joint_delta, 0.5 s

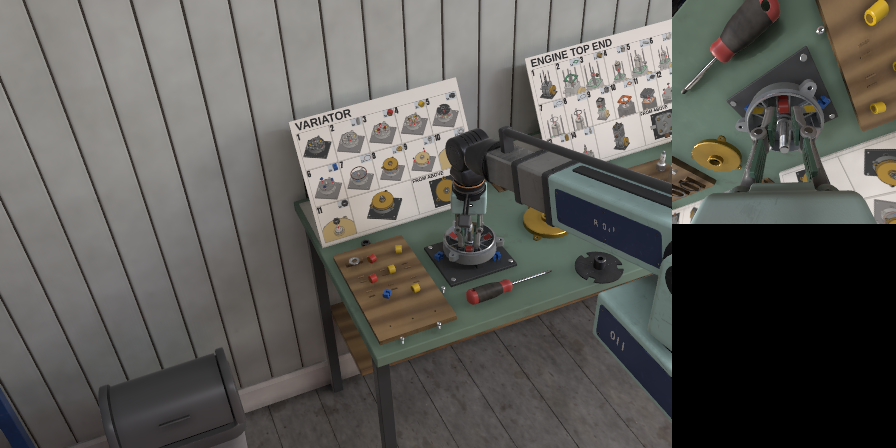R joints 82 77 71 71 0 -77 38, 130 -579 65, 0 0 -100, 86 -50 0, 19. Torso joints 673. Base. Camera 714 546 1120, -20 -76 -62, -94 33 -11

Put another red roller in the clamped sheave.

R398519522522499482393503 B500500500
